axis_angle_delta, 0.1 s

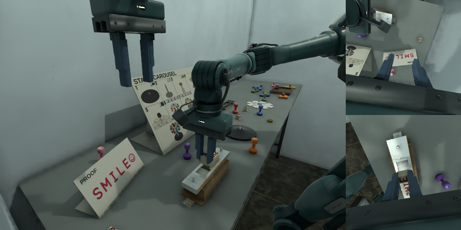R 443 144 102, 0 0 -100, 96 -29 0, 19. L 551 260 321, 0 0 -100, 33 94 0, 40. Base. Camera 373 534 374, 35 -86 -37, -93 -37 -2

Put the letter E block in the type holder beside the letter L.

right position: 0.0 0.0 -0.8; rotation: 0.82 -0.57 0.02 0.1; gripper: 0.8
left position: 0.0 0.0 0.0
base: 0.0 0.0 0.0
